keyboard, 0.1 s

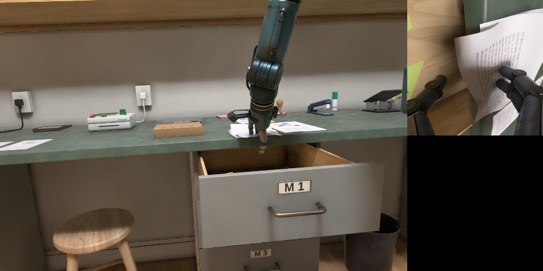R 152 158 740, 3 81 58, -10 -58 81, 62, tips 0 -43 122, 10 35 123, -10 33 123. Camera 336, -1 18 98, 100 5 0

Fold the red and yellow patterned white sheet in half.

> x2
